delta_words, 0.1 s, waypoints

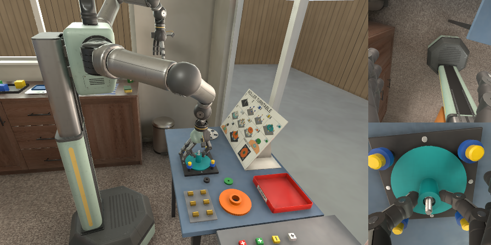R 94 635 831, 0 100 0, -99 0 -16, 24, tips 0 -22 144, 23 78 145, 0 19 146, -23 86 142. L -138 280 1366, 0 100 0, 34 0 -94, 126, tips 0 76 145, 23 -74 147, 0 -74 147, -23 -74 147. Base. Camera 696, 2 48 88, 100 -4 0

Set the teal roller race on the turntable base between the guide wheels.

R up 1 close 14t500501500i500500500m500499500r500500500 L right 0 tipaway 0 B500500500
